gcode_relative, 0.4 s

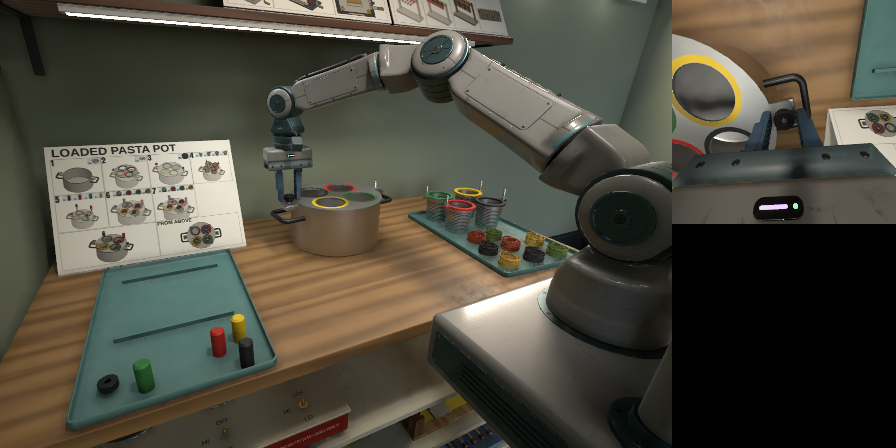R 675 255 1033, 0 0 -100, 0 100 0, 32. Base. Camera -141 531 1308, 83 -42 -38, -44 -90 2

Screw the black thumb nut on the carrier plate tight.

G91 G1 X0.0 Y0.0 Z0.0 A0.0 B0.0 C0.0 S20.0
